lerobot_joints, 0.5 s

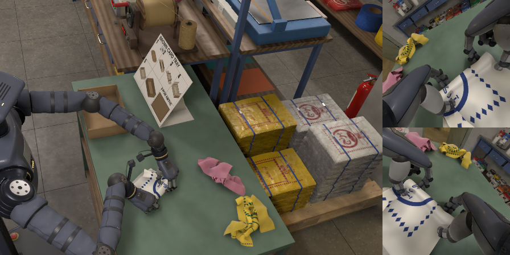R joints 63 48 -81 118 31 -87 112, 525 -179 858, 12 21 -97, 81 -58 -3, 36, tips 15 21 124, 24 71 125, 6 73 125, -10 40 66, -21 39 60. L joints 83 0 -100 49 107 -45 -20, 625 -111 858, -9 0 -100, -45 89 4, 37, tips 15 -21 124, 24 -72 125, 7 -73 125, -10 -40 66, -21 -39 60. Torso joints 667. Base. Camera 226 -1037 2270, 33 62 -72, 93 -36 11
{"right_j1.pos": 62.9, "right_j2.pos": 47.5, "right_j3.pos": -81.3, "right_j4.pos": 118.1, "right_j5.pos": 30.9, "right_j6.pos": -86.7, "right_j7.pos": 111.8, "right_grip.pos": 37, "right_thumb_x.pos": 15.3, "right_thumb_y.pos": 21.2, "right_thumb_z.pos": 124.2, "right_index_x.pos": 23.6, "right_index_y.pos": 71.4, "right_index_z.pos": 125.3, "right_middle_x.pos": 6.2, "right_middle_y.pos": 72.9, "right_middle_z.pos": 125.1, "right_ring_x.pos": -9.6, "right_ring_y.pos": 40.0, "right_ring_z.pos": 66.3, "right_little_x.pos": -21.2, "right_little_y.pos": 38.9, "right_little_z.pos": 59.8, "left_j1.pos": 82.6, "left_j2.pos": 0.1, "left_j3.pos": -100.2, "left_j4.pos": 49.0, "left_j5.pos": 107.3, "left_j6.pos": -45.3, "left_j7.pos": -20.2, "left_grip.pos": 38, "left_thumb_x.pos": 15.3, "left_thumb_y.pos": -21.0, "left_thumb_z.pos": 124.1, "left_index_x.pos": 23.6, "left_index_y.pos": -72.2, "left_index_z.pos": 125.1, "left_middle_x.pos": 6.5, "left_middle_y.pos": -73.0, "left_middle_z.pos": 124.9, "left_ring_x.pos": -10.0, "left_ring_y.pos": -40.2, "left_ring_z.pos": 66.1, "left_little_x.pos": -21.0, "left_little_y.pos": -39.4, "left_little_z.pos": 59.6, "t1.pos": 667.4, "forward.pos": 0.0, "left.pos": 0.0, "turn_left.pos": 0.0}

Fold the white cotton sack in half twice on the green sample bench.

{"right_j1.pos": 62.4, "right_j2.pos": 47.1, "right_j3.pos": -81.5, "right_j4.pos": 119.1, "right_j5.pos": 30.5, "right_j6.pos": -87.6, "right_j7.pos": 112.7, "right_grip.pos": 23, "right_thumb_x.pos": 14.6, "right_thumb_y.pos": 27.5, "right_thumb_z.pos": 124.2, "right_index_x.pos": 23.7, "right_index_y.pos": 62.1, "right_index_z.pos": 125.3, "right_middle_x.pos": 6.2, "right_middle_y.pos": 64.3, "right_middle_z.pos": 124.9, "right_ring_x.pos": -9.7, "right_ring_y.pos": 40.8, "right_ring_z.pos": 65.8, "right_little_x.pos": -21.0, "right_little_y.pos": 38.9, "right_little_z.pos": 60.1, "left_j1.pos": 82.8, "left_j2.pos": 1.9, "left_j3.pos": -100.5, "left_j4.pos": 51.7, "left_j5.pos": 106.7, "left_j6.pos": -44.8, "left_j7.pos": -19.1, "left_grip.pos": 25, "left_thumb_x.pos": 15.4, "left_thumb_y.pos": -26.8, "left_thumb_z.pos": 124.1, "left_index_x.pos": 23.6, "left_index_y.pos": -64.4, "left_index_z.pos": 125.1, "left_middle_x.pos": 6.5, "left_middle_y.pos": -65.3, "left_middle_z.pos": 124.9, "left_ring_x.pos": -10.0, "left_ring_y.pos": -40.2, "left_ring_z.pos": 66.8, "left_little_x.pos": -20.7, "left_little_y.pos": -39.5, "left_little_z.pos": 59.6, "t1.pos": 667.3, "forward.pos": 0.0, "left.pos": 0.0, "turn_left.pos": 0.0}
